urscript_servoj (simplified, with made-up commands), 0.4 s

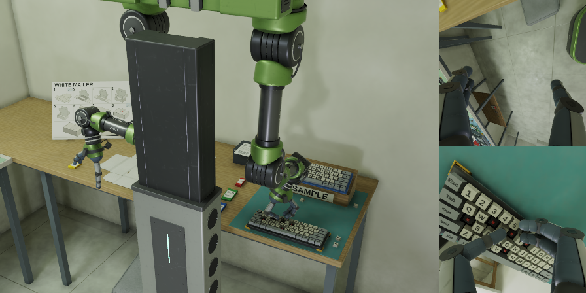R joints 0 -13 85 24 -97 42, 313 -186 830, 7 -6 -100, 70 -70 9, 19, tips 0 -18 129, 12 18 131, -12 18 131. L joints 91 -14 112 -13 -115 -18, 46 524 976, -4 36 -93, -27 -90 -33, 126, tips 0 75 145, 12 -74 147, -12 -74 147. Torso joints 834. Base. Camera -1126 -686 1933, 78 42 -47, 47 -88 0
right: servoj([0.0072, -0.2234, 1.4758, 0.4190, -1.6934, 0.7340])
right: rq_move(216)
right: set_thumb([0.000, -0.018, 0.129])
right: set_index([0.012, 0.018, 0.131])
right: set_middle([-0.012, 0.018, 0.131])
left: servoj([1.5954, -0.2524, 1.9491, -0.2336, -1.9996, -0.3143])
left: rq_move(0)
left: set_thumb([0.000, 0.075, 0.145])
left: set_index([0.012, -0.074, 0.147])
left: set_middle([-0.012, -0.074, 0.147])
set_torso([0.834])
set_base([0.000, 0.000, 0.0000])

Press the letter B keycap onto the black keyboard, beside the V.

right: servoj([0.1380, -0.2083, 1.4908, 0.3469, -1.8006, 0.5914])
right: rq_move(184)
right: set_thumb([0.000, -0.030, 0.130])
right: set_index([0.012, 0.025, 0.131])
right: set_middle([-0.012, 0.026, 0.131])
left: servoj([1.5955, -0.2526, 1.9502, -0.2337, -2.0004, -0.3145])
